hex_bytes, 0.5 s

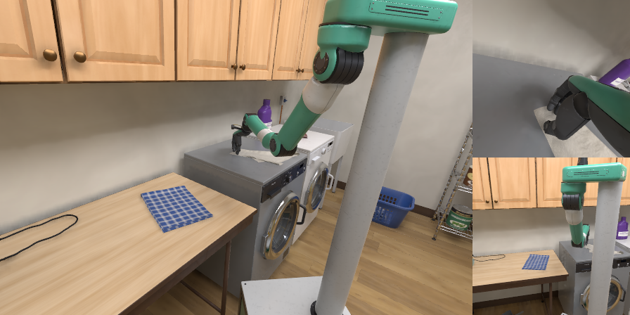R 41 522 1527, -4 100 1, -27 -3 96, 25, tips 21 35 153, 30 81 154, 6 81 154. Camera 1393, 3 35 94, 100 -8 0

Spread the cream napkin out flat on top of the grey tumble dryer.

71A7E58147FF7FD7F4C92800800800800800800800800800
